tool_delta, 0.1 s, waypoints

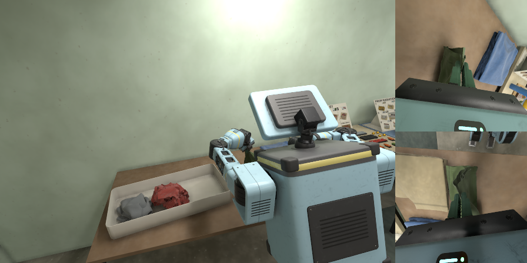R 502 723 910, 8 100 4, -88 9 -46, 4. L 306 731 1235, 24 86 44, 83 -42 36, 6. Base. Camera 906, -4 40 92, 100 9 0

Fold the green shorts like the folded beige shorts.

R499515511502500501501 L499485506501506500498 B500500500
